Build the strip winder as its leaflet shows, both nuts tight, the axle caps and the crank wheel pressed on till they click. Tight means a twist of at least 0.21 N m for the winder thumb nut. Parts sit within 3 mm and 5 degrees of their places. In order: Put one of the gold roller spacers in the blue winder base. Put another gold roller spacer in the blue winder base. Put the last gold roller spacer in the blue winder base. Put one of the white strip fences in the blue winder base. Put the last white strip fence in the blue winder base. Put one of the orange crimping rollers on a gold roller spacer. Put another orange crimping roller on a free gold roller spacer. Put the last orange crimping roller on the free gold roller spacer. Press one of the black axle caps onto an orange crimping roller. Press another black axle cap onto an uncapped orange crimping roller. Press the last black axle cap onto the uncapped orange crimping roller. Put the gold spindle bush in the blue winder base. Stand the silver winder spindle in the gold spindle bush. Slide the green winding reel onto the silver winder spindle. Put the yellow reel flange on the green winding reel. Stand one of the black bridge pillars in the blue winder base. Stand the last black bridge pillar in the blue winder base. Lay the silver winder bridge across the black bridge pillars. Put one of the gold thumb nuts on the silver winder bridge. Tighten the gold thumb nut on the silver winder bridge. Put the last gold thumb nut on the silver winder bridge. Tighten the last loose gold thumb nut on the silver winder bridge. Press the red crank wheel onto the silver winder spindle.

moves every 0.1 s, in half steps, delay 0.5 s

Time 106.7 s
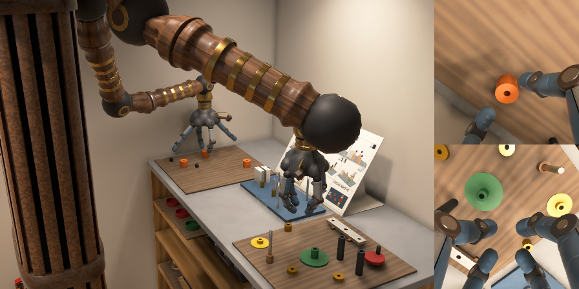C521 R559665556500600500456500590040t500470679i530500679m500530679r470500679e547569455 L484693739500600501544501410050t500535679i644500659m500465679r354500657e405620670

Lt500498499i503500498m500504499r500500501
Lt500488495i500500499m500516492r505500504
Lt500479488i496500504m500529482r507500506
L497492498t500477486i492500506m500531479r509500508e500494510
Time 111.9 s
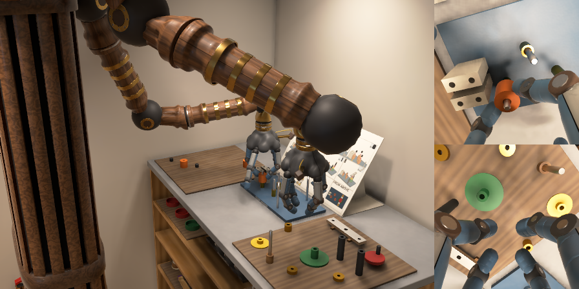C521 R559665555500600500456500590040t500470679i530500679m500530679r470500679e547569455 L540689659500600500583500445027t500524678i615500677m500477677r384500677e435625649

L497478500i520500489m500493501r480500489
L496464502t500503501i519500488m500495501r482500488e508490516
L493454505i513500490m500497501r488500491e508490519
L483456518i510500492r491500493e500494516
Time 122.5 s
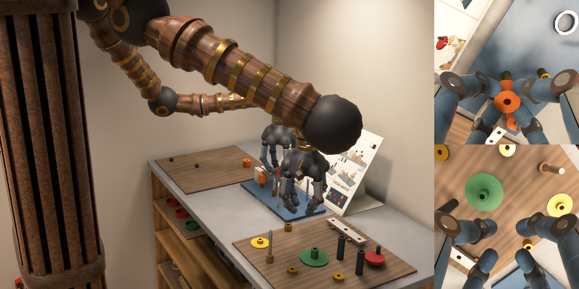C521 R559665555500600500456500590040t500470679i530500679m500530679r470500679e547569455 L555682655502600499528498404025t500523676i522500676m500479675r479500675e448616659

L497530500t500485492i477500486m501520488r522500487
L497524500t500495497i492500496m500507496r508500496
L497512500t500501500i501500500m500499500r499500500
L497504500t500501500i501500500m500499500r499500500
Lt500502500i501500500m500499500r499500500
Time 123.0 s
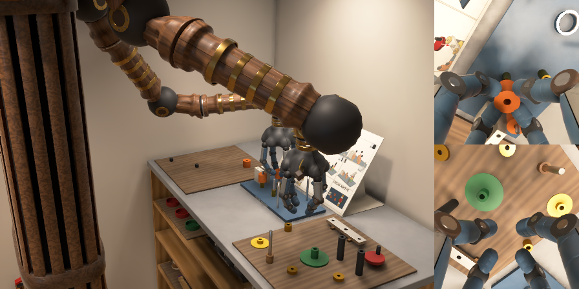C521 R559665555500600500456500590040t500470679i530500679m500530679r470500679e547569455 L555684655502600499528498404025t500523676i522500676m500479675r479500675e448616658

Lt500502500i502500500m500498500r498500500
L496498502t500503500m500498500r498500500
L496488502t500502500i502500500m500498500r498500500
L497472500i503500500m500496500r496500500
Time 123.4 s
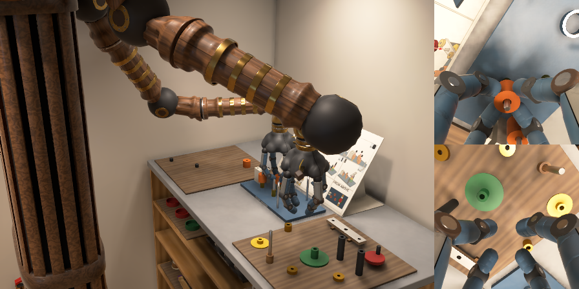C521 R559665555500600500456500590040t500470679i530500679m500530679r470500679e547569455 L555689655502600499528498404027t500524676i524500676m500478676r477500676e448617657

L496456502t500503502i505500502m500494502r494500502
L493446509t500505502i506500502m500492502r493500502e503488518
L481450533t500505502i506500502m500493502r494500502e496488525
L470462560e486490527
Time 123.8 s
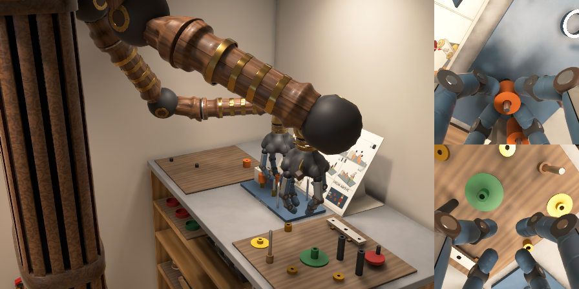C521 R559665555500600500456500590040t500470679i530500679m500530679r470500679e547569455 L555690655502600499528498404032t500527676i526500676m500476676r475500676e448617657

L461482581500500503500t500502501m500498501e478494528
L455496592m500499501e475496528
L452504595r499500501e472496529
L452506595502500501500e473496527
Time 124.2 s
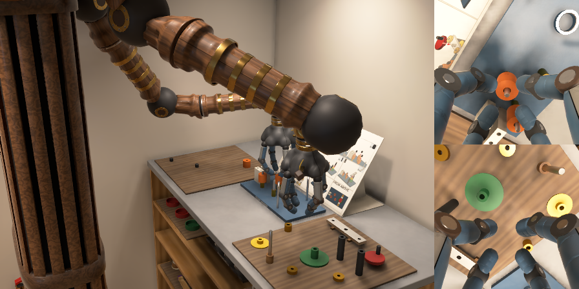C521 R559665555500600500456500590040t500470679i530500679m500530679r470500679e547569455 L554681656502600499528498404041t500531678i530500678m500470677r470500677e447616658

L451510594e474494526
L451512594502500501500e476492527
L454514593e482488526
L457516586502500501500e486488524
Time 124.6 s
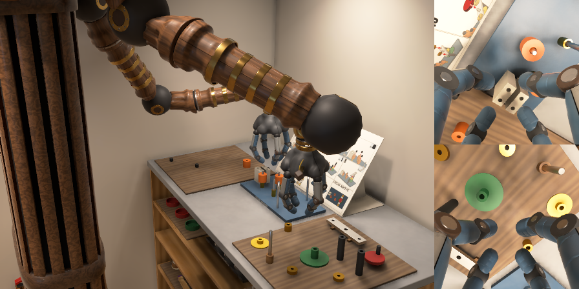C521 R559665555500600500456500590040t500470679i530500679m500530679r470500679e547569455 L547677672501600499528499404049t500534679i534500678m500466678r466500678e441616664

L464520571e491488521
L472524554502500501500e498492516
L482522532e503494510
L492518514503500500500
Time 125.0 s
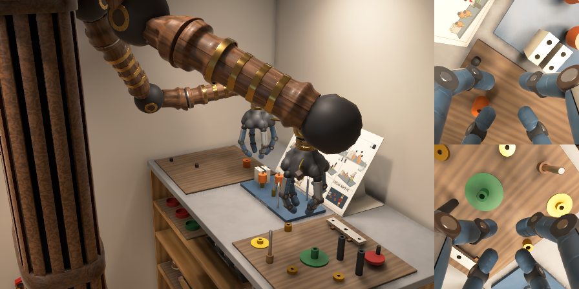C521 R559665555500600500456500590040t500470679i530500679m500530679r470500679e547569455 L536679693501600500528499404050t500534679i534500678m500465679r465500679e434616669

L496508502503500500500
L497502498
hold
hold
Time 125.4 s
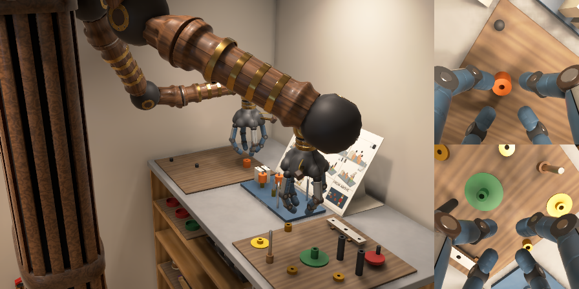C521 R559665555500600500456500590040t500470679i530500679m500530679r470500679e547569455 L529684709500600500528500404050t500534679i534500678m500465679r465500679e430614673

L498506499
L500516497
L498526496
L498532499
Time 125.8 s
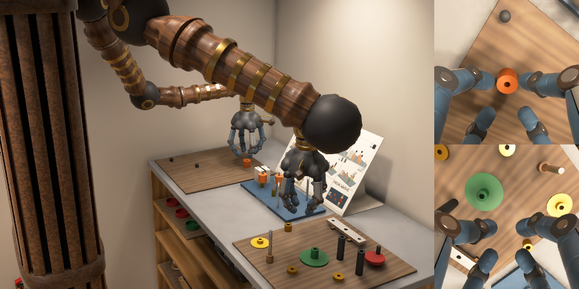C521 R559665555500600500456500590040t500470679i530500679m500530679r470500679e547569455 L528686711500600501528501404050t500534679i534500678m500465679r465500679e430614673

L497530500
L497524500t500497500i498500500m500503500r503500500
L496516499t500491500i492500500m500508500r509500500
L498508499t500494500i495500500m500506500r506500500
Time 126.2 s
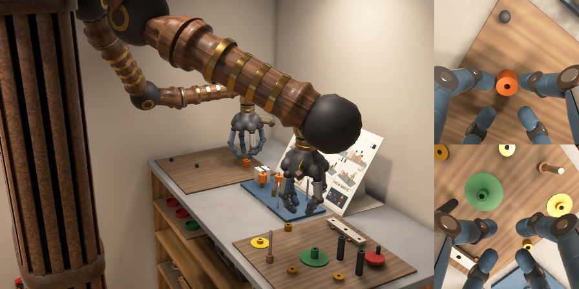C521 R559665555500600500456500590040t500470679i530500679m500530679r470500679e547569455 L528688711500600501528501404050t500534679i534500678m500465679r465500679e430614673

Lt500493497i489500496m500511496r512500495
Lt500498500i499500500m500502500r503500500
Lt500496501i497500501m500504501r504500501
Lt500498501i504500502r496500502
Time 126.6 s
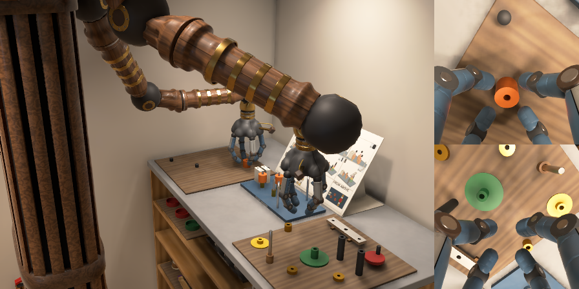C521 R559665555500600500456500590040t500470679i530500679m500530679r470500679e547569455 L528695711499600501528501404049t500534679i534500679m500466679r466500679e431615672

Lt500495498i494500498m500507497r507500497
Lt500487493i480500490m500520489r521500489
L498488499t500482490i473500485m500526484r528500485
L498474496t500485491i479500488m500522487r522500488
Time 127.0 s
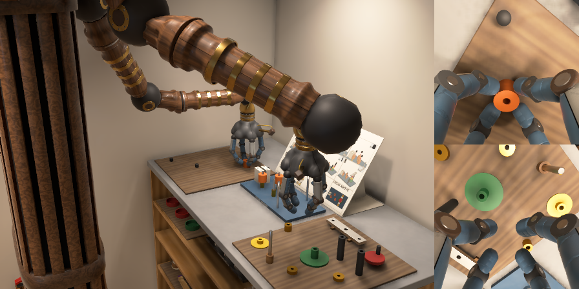C521 R559665555500600500456500590040t500470679i530500679m500530679r470500679e547569455 L528696711500600501528501404031t500525678i525500677m500475677r476500677e431615671

L501456486t500487492i482500490m500519489r519500489
L507444469t500488494i483500492m500517491r517500491e505494507
L515442446t500489494i484500492r516500491e507498501
L519448425e513504490
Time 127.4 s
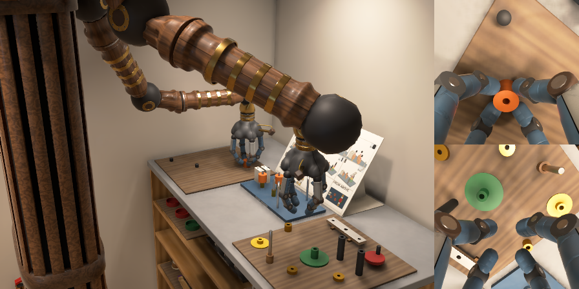C521 R559665555500600500456500590040t500470679i530500679m500530679r470500679e547569455 L528696711500600501528501404027t500523678i524500677m500477678r478500678e431615671

L521460412t500489494i485500492m500516491e518506481
L524470406m500515492r515499492e523506477
L525478405e526506477
L525480408e529504480
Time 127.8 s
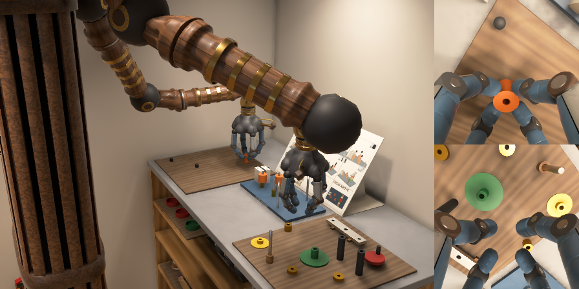C521 R559665555500600500456500590040t500470679i530500679m500530679r470500679e547569455 L529688707500600501528501404025t500522678i523500677m500477678r478500678e430615671

L525482408e530502478
L525484405t500490495r515500492e530500478
L523484403e532500479
L524484406m501515492e535498479
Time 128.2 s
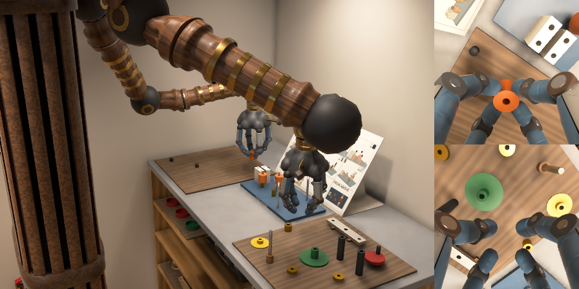C521 R559665555500600500456500590040t500470679i530500679m500530679r470500679e547569455 L534679690500600501528501404026t500522678i523500677m500477678r478500678e432618667

L524488409i485501493e537496479
L523490413e536494480
L518500430i486501493m500514493
L513508449
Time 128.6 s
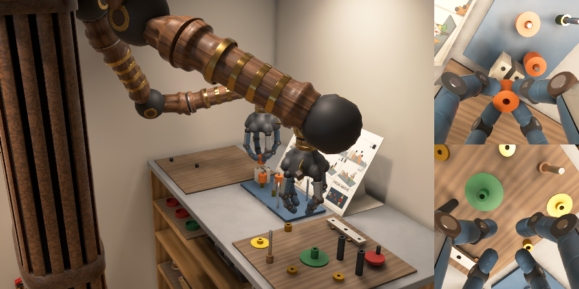C521 R559665555500600500456500590040t500470679i530500679m500530679r470500679e547569455 L540675669500600501528501404026t500522678i523500677m500477678r478500678e437619662

L507514469
L501514486
L497508498t500490495m500513493r514500493
hold
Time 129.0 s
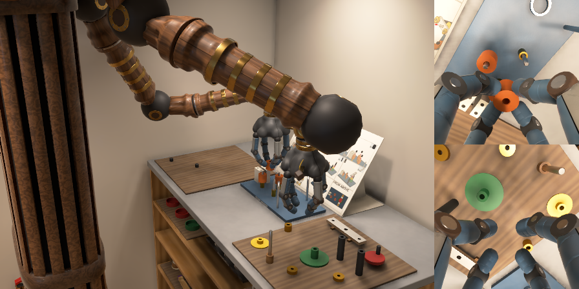C521 R559665555500600500456500590040t500470679i530500679m500530679r470500679e547569455 L546672649499600501528502404026t500523678i524501678m500477678r479500678e443619657

hold
hold
L496504502498500499500
L496510502497500498500
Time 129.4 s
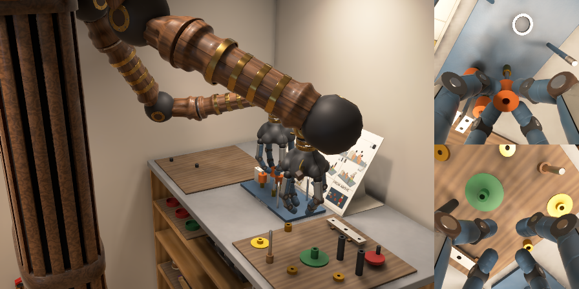C521 R559665555500600500456500590040t500470679i530500679m500530679r470500679e547569455 L548675641499600501528501404026t500523678i524501678m500477678r479500678e446619653

L494512501
L494514501
L497514500
L497514500t500491496m500512494
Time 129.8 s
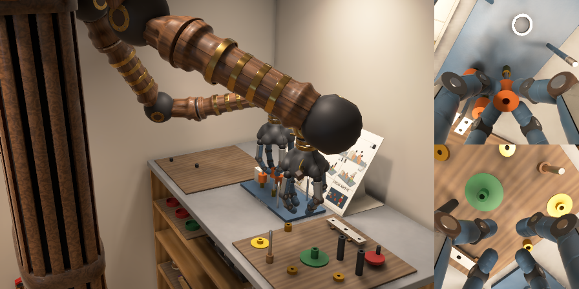C521 R559665555500600500456500590040t500470679i530500679m500530679r470500679e547569455 L548675641500600501528501404026t500523678i524501678m500477678r478500678e445620653

L497512500
L497508500t500491495
Lt500491495i486500493r513500493
Li487500493m500511494
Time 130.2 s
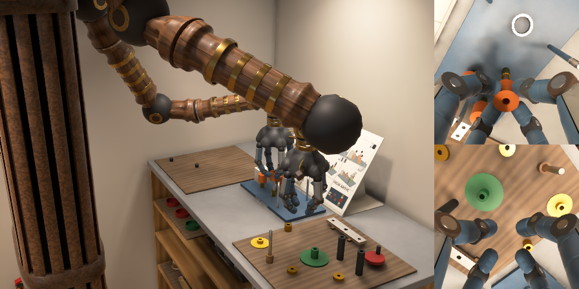C521 R559665555500600500456500590040t500470679i530500679m500530679r470500679e547569455 L548679641501600500528499404026t500523678i524501678m500477678r478500678e444621652

hold
hold
L496510502i486501493m500512494r514500493
L496520502
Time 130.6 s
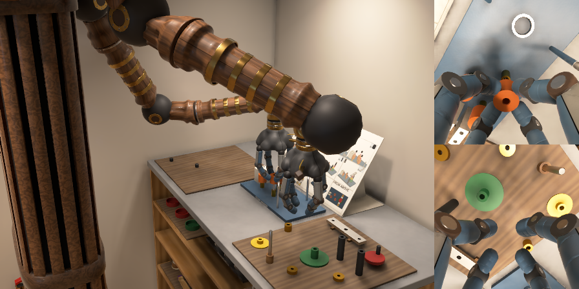C521 R559665555500600500456500590040t500470679i530500679m500530679r470500679e547569455 L548681641500600500528500404026t500523678i524501678m500477678r478500678e443621652

L496528502t500491495i485501492m500513494r515500492
L497530500t500493496i489500494m500510495r511500494e503498502
L497524500t500498499i496500498m500503499r504500498
L498512503t500501500i501500500m500499500r499500500
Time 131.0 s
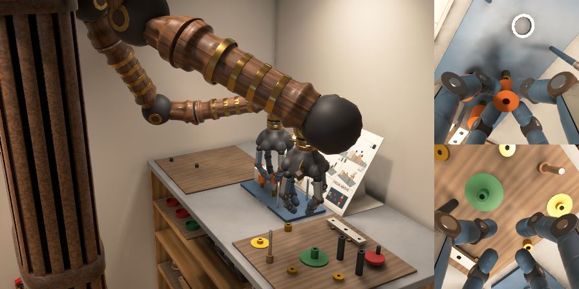C521 R559665555500600500456500590040t500470679i530500679m500530679r470500679e547569455 L548681641501600500528499404026t500523678i524500678m500477678r478500678e443621652

L497504500t500501500i501500500m500499500r499500500
L497502500t500502500i502500500m500498500r498500500
Lt500502500i502500500m500498500r498500500
L497498500t500506500i506500500m500494500r493500500
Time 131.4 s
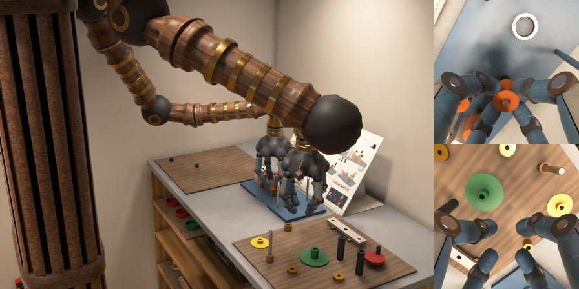C521 R559665555500600500456500590040t500470679i530500679m500530679r470500679e547569455 L548688641500600500528500404026t500523678i524500677m500477678r478500678e443622651

L497486500t500508500i508500500m500492500r491500500
L496472502t500500501i500500501m500500501r499500501
L493456505500498500500t500494499i494500499m500507499r507500499
L488446508500494500500t500499500i500500501m500501500r500500501
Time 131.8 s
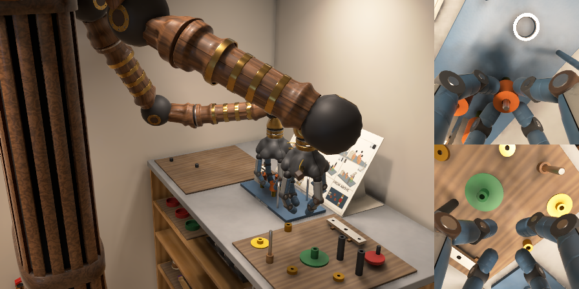C521 R559665555500600500456500590040t500470679i530500679m500530679r470500679e547569455 L548689641501600500528500404031t500525678i526500678m500475678r476500678e443622651

L469452526500490500500t500499500i498500500m500501500r501500500
L444468545500488500500t500493497i491500496m500510496r509500496e458512508
L427484559500486500500t500499500i499500500m500500501r501500500
L419494569500486503500t500498499i496500498m500504498r505500498
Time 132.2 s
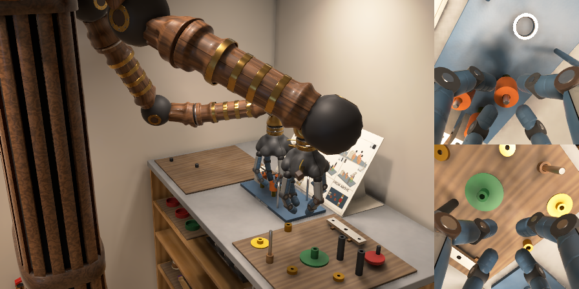C521 R559665555500600500456500590040t500470679i530500679m500530679r470500679e547569455 L548685641501600500528499404040t500530679i530500678m500470679r470500679e443622651

L415502571500486503500t500504502i504500502m500495502r495500502
L415508571500486503500i502500502e442522479
L415510571500486503500e448518476
L418508570500486503500e456516472
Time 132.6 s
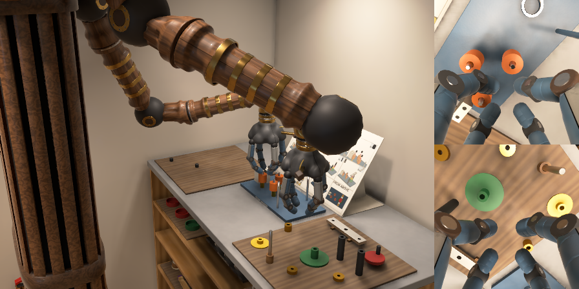C521 R559665555500600500456500590040t500470679i530500679m500530679r470500679e547569455 L542677646501600500534499406032t500526678i526500678m500475678r474500678e437624652

L415508571500486503500e461514469
L413508571502486504500e467514468
L414508569502486504500e472512468
L417510569502486501500e478508473
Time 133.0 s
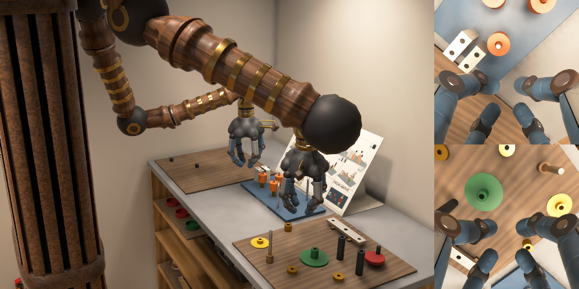C521 R559665555500600500456500590040t500470679i530500679m500530679r470500679e547569455 L522677663501600500545499411033t500527679i526500678m500475678r474500678e422630646

L415510571502486501500
L415508571500486503500
L415508571500486503500
L415510571502486504500
